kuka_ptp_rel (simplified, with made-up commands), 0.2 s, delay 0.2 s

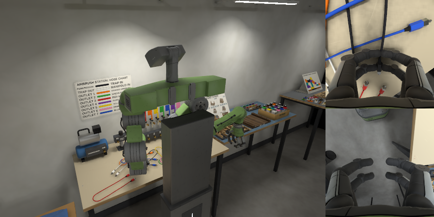R joints 102 -47 94 66 119 149 25, 14 -511 194, 0 0 -100, 99 -15 0, 25, tips 18 -20 131, 18 21 131, -18 20 131, -18 -21 131. L joints -23 -41 57 78 38 -112 93, 341 84 12, 2 -3 -100, -83 -55 0, 0, tips 18 8 130, 18 -5 130, -18 -13 129, -18 12 129. Torso joints 834. Base. Camera -775 483 982, 81 -43 -39, -48 -88 -3

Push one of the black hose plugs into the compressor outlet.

R: GRIP(25.1)
L: PTP_REL {A1 -0.07, A2 -0.33, A3 0.53, A4 0.24, A5 0.35, A6 -0.66, A7 0.43}
